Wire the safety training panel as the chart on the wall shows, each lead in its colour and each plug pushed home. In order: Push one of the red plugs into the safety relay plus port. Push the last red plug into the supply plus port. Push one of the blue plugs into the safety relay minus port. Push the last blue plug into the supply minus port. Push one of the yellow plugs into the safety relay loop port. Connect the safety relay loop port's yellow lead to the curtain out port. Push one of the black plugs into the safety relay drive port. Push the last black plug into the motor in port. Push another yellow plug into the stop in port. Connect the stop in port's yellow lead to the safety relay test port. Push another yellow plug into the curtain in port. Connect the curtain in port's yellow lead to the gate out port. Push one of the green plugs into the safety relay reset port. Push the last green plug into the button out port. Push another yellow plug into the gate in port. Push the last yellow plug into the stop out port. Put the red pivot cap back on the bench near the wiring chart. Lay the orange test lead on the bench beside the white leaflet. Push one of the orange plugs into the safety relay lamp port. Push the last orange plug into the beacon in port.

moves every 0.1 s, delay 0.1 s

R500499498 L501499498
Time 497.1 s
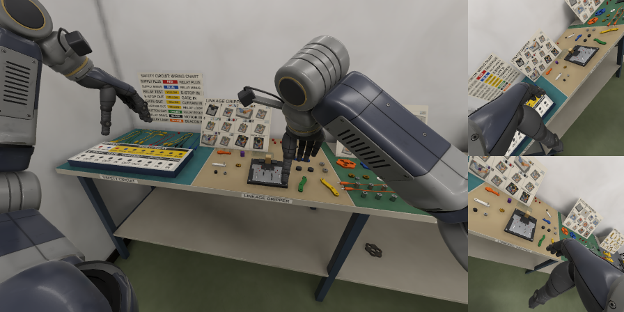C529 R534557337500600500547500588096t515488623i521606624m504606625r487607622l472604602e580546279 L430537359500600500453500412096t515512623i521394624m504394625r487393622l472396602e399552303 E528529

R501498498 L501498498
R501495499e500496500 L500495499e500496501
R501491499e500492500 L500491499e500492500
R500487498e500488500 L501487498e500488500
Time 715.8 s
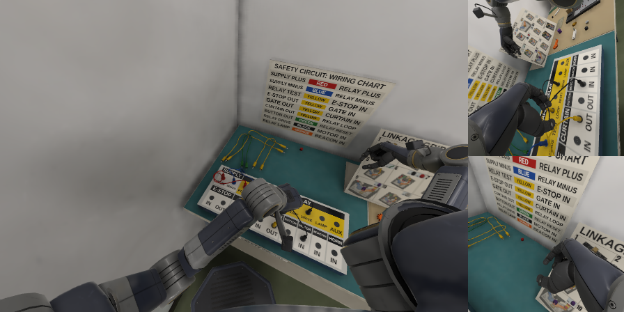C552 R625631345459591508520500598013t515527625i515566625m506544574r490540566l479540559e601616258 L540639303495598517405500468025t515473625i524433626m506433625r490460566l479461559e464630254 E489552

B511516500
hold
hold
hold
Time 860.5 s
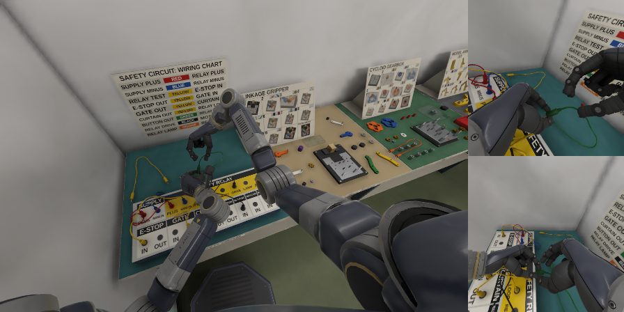C552 R468628349495588453400500510024t515527625i524566625m506566625r490540566l479539560e529606307 L463646343508557582600500490002t513466625i516443625m507455563r490457556l478458551e449635232 E489552

hold
hold
Lt503490497
hold
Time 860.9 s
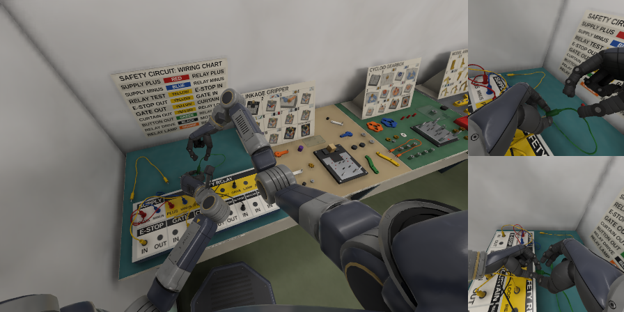C552 R468628349495588453400500510024t515527625i524566625m506566625r490540566l479539560e529606307 L463646343508557582600500490002t512466624i516443625m507455563r490457556l478458551e449635232 E489552

hold
hold
hold
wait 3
R496506500498501500500
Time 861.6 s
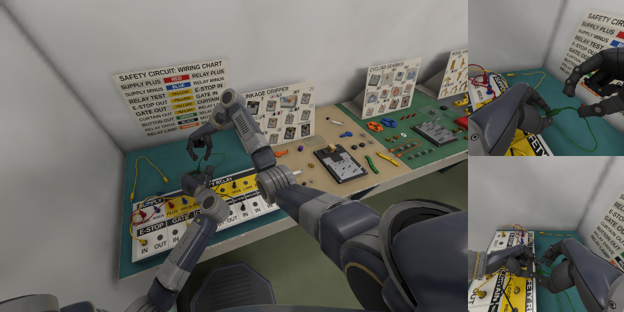C552 R468628349495588453400500510024t515527625i524566625m506566625r490540566l479539560e529606307 L463646343508557582600500490002t513466624i516443625m507455563r490457556l478458551e449635232 E489552

R491513502495502501500
R492515502495502501500
R496516500497502500500
R498517498
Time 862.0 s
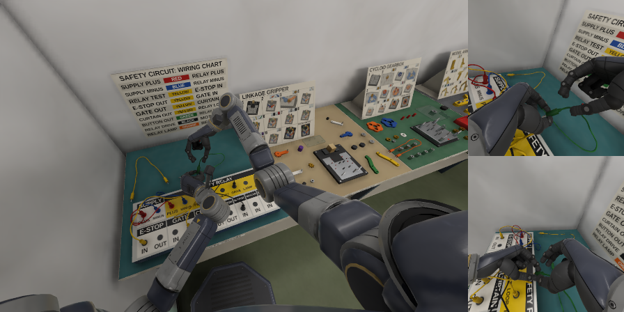C552 R465633349493585448401500512024t515527625i524566625m506566625r490540566l479539560e528605308 L463646343508557582600500490002t513466624i516443625m507455563r490457556l478458551e449635232 E489552

R499519497500501500500
R500517495
R500513494t500505500i500496500m500496500
R500508496t500506500i500495500m500495500
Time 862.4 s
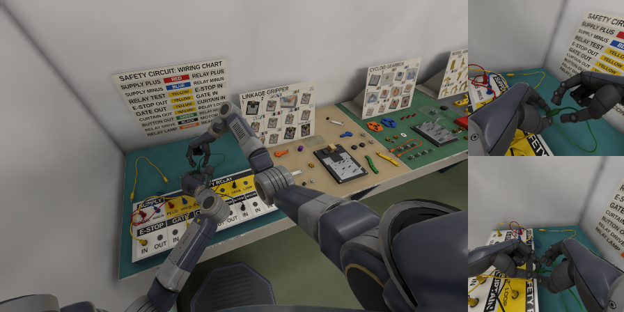C552 R465640349493585447401500513024t515527625i524566625m506566625r490540566l479539560e528607306 L463646343508557582600500490002t513466624i516443625m507455563r490457556l478458551e449635232 E489552

R500504497t500506500i500495500m500495500
Rt500505500i500495500m500495500
Rt500505500i500495500m500495500
Rt500505500i500494500m500495500 Lt503490497
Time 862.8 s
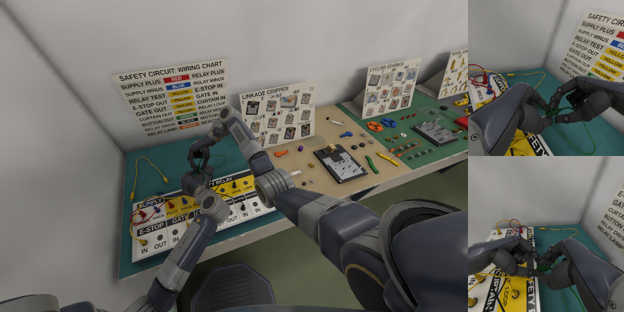C552 R465643348493585448401500513010t515534625i524560626m506560625r490540566l479539560e528608305 L463646343508557582600500490002t513466624i516443625m507455563r490457556l478458551e449635232 E489552

Rt500505500i500494500m500500499
Rt500501499i500494499m500500499
Rt500507498i499497499m500495499
Rt501513496i498494498m499491498r500500497l500500498
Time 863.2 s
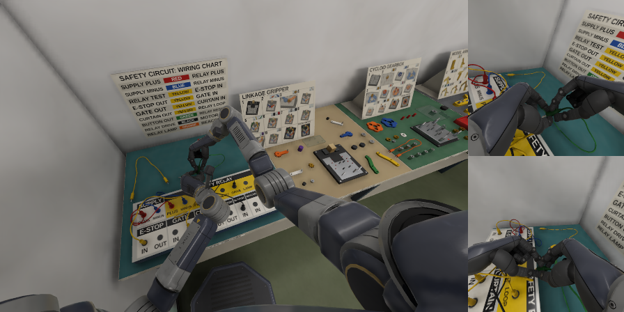C552 R465643348493585448401500513006t515536625i525555626m507560625r490540566l479539560e528608305 L463646343508557582600500490002t513466624i516443625m507455563r490457556l478458551e449635232 E489552

Rt501515495i498494497m499491497
Rr500500497l501500497
Rr500500497
Rl501501498 Lt503492498i501507498
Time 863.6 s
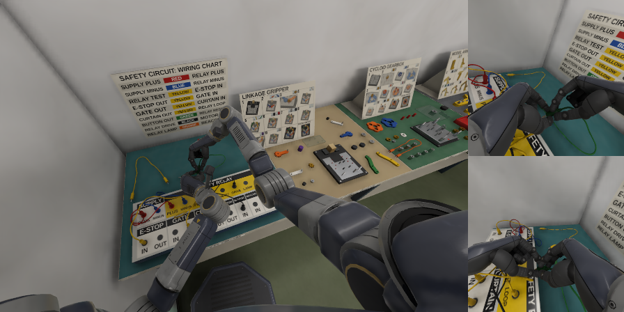C552 R465643348493585448401500513003t515538624i524553625m506558626r490540563l479539557e528608305 L463646343508557582600500490002t513466624i516443625m507455563r490457556l478458551e449635232 E489552

Rr500500497l500500498 Lt501497499i500503499
Lt500501500i500499500
Rm500491496r500501497l500500498 Lt500502500i500498500
Lt500503500i500497500
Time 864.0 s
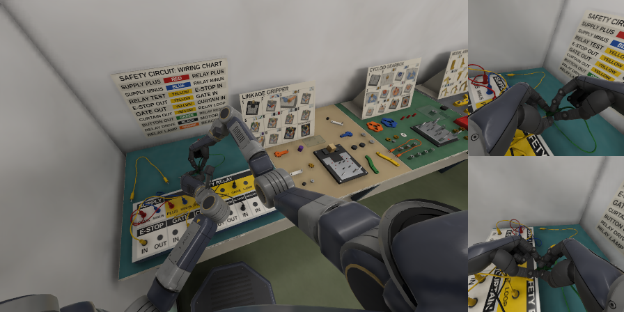C552 R465643348493585448401500513002t515538624i524553625m506559626r490540560l479540555e528608305 L463646343508557582600500490003t513467624i516443625m507455563r490457556l478458551e449635232 E489552

Rr500501497l500501498 Lt500504500i499496500
Lt501505500i499494500m500501504r500502503l500501503
Lt501503500i499495500r500503504
Rt501514495r500501499l500501498 Lm500501508r500500505l501502506
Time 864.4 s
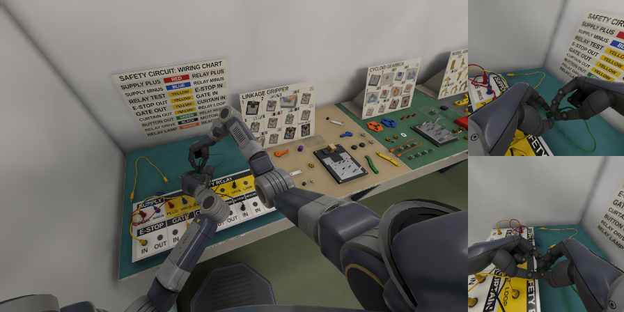C552 R465643348493585448401500513002t515538624i524553625m506559626r490541557l478541552e528608305 L463646343508557582600500490011t514472625i515437625m507456565r490458558l478459552e449635232 E489552

Lt501500500i500498500m500500505r500501504l501501503
Lm499499504l500500502
L500498497m499500502r500500502l500500502
L500496493m500500502r500500502
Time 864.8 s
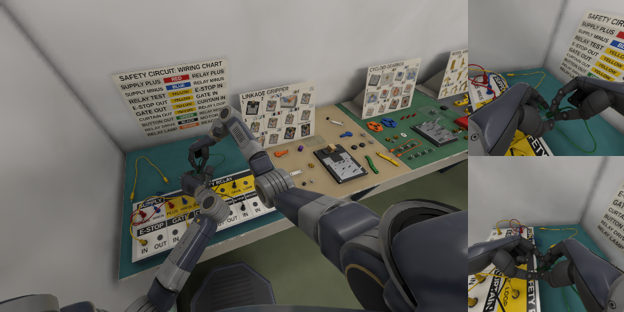C552 R465643348493585448401500513002t515538624i524553625m506559626r490542556l478541551e528608305 L463646343508557582600500490013t514473624i515434625m507456571r490460562l478460556e449635232 E489552

R503496499504501499500 L499492488m500500502r500500502
R507491498509503497500 L499488484m500500502r500500502l500500502
R513491493513505496500r499501499 L499491487499504504500m500500502r500500502
R518494488515506496500t502516494i498494498m499490495 L499495495497510508500
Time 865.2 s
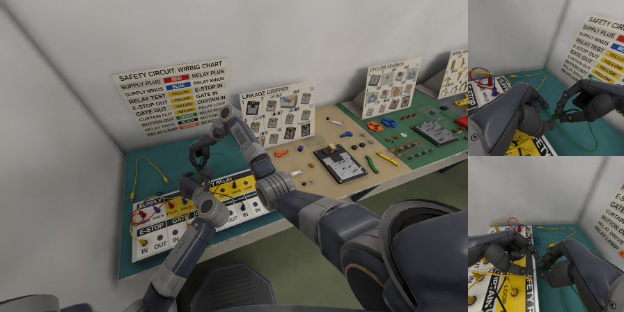C552 R466641348494588453401501516002t515538624i524553625m506559626r490542556l478541551e530611303 L462643338508557582600500490013t515473624i515434625m506456573r490460565l478460558e446635230 E489552

R521497484516506496500t502518494i498493498m499489495 L498498500496513510500l501501501
R522498482516506495500t502518493 L497499502495514510500
R523500482515506495500 L496498503495514510500
R522501482515506495500i498493497 L495498503496514510500
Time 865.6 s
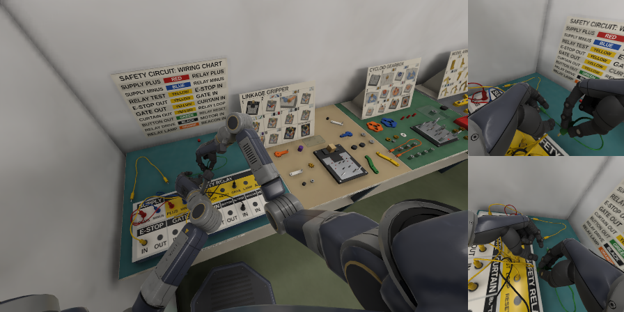C552 R475640343497597477403503526002t515539624i524553625m505559626r490543556l478542551e537623291 L462642338514563576595512472013t515473624i515434625m506456574r490460566l479461560e442635226 E489552

R520503483515506495500 L495498503496513510500
R518504485515506495500 L494499504496513510500
R514508487516506495500 L493498505496514510500
R510513489515506495500 L491498506496514510500
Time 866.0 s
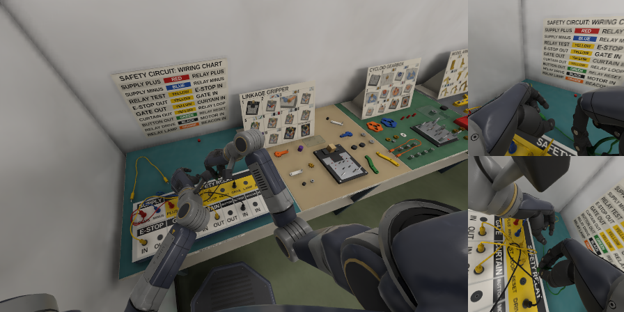C552 R485642336503600504407502537001t515539624i524553625m505559626r490543556l478542551e545632272 L459642340519572567582525449013t515473624i515434625m506456574r490460566l479461560e440634223 E489552

R506519492511504497500 L491498506496513510500
R503524496507502498500t501515494 L491498507495513510500
R502523498504501499500t500512496i499495498m501491496 L491498508495514510500
R501519499 L489498509496514510500
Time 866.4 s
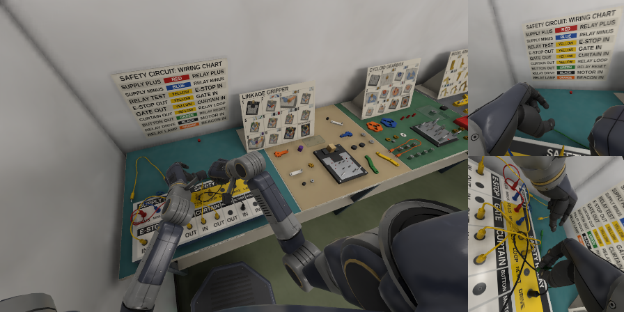C552 R488650334508598518409500542001t515539624i524553625m505559626r490543556l478542551e548634262 L456642343521579558568531434013t515473624i515434625m506456574r490460566l479461560e441634223 E489552

R501511499i499496498 L489498508496513510500
L489498508496513510500
L489498509496514510500
L489498509495514510500
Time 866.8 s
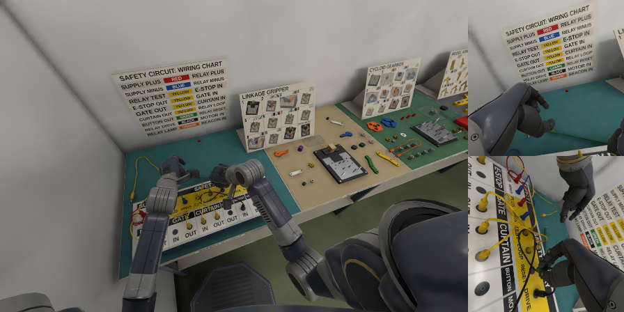C552 R488655334508598519409500542002t515539624i524552625m507559626r490543556l478542551e549635258 L450641347519586547545535418013t515473624i515434625m506456574r490460566l479461560e447635228 E489552

L489498508495514510500
L489499508496514511500e518499524
L489500508496514511500e517497526
L491501508496514510500
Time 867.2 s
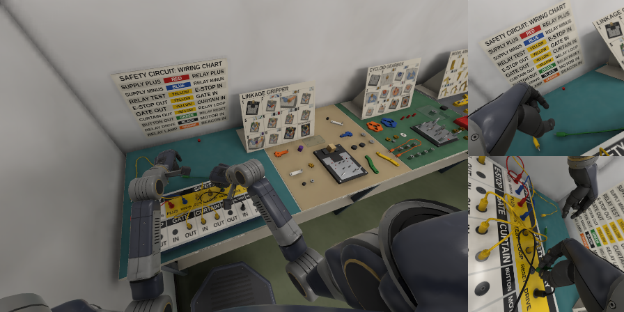C552 R488655334508598519409500542002t515539624i524552625m507559626r490543556l478542551e549635258 L445641351514592537520534408013t515473624i515434625m506456574r490460566l479461560e455634239 E489552

L490500508496513510500
L491501507496514511500
L492502506496514511500
L493503506495513510500
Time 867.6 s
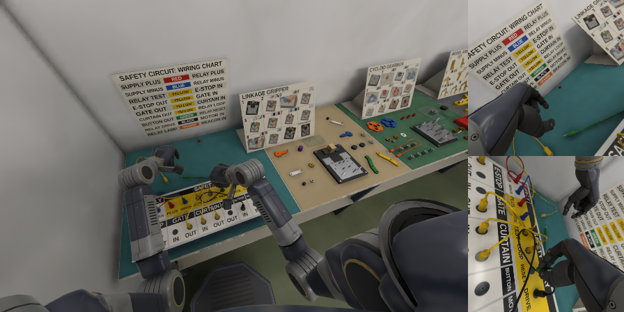C552 R488655334508598519409500542002t515539624i524552625m507559626r490543556l478542551e549635258 L441642354508595530498530405013t515473624i515434625m506456574r490460566l479461560e457633247 E489552

L493504506495513510500
L494505505496514510500
L496506503496514510500
L497507502496513510500
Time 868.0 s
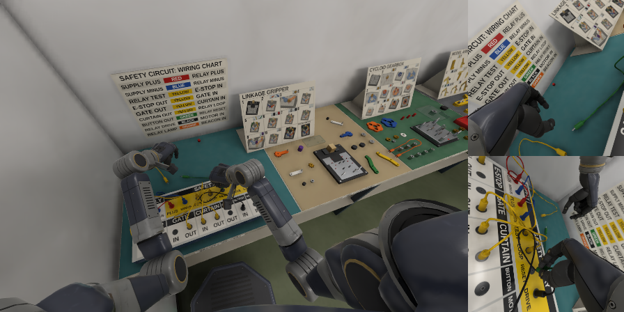C552 R488655334508598519409500542002t515539624i524552625m507559626r490543556l478542551e549635258 L437644357497598521471520406013t515473624i515434625m506456574r490460566l479461560e457629259 E489552

L498509502496513510500
L499511502495514510500
L499513501495514510500
L500513500496513509500
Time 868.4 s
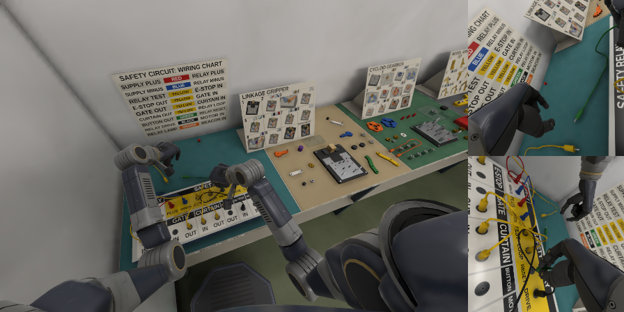C552 R488655334508598519409500542002t515539624i524552625m507559626r490543556l478542551e549635258 L435649358486598516450507414013t515473624i515434625m506456574r490460566l479461560e455627264 E489552

L501509499498508506500
L501503499499503503500
hold
L500499499
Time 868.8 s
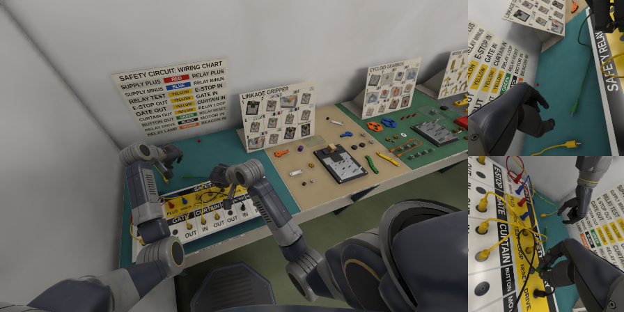C552 R488655334508598519409500542002t515539624i524552625m507559626r490543556l478542551e549635258 L435652358479597515441499420013t515473624i515434625m506456574r490460566l479461560e454627264 E489552

hold
R500501498501501500500t501513495i499497499
R500503496503501499500
R500504495504500499500
R500504495504499500500
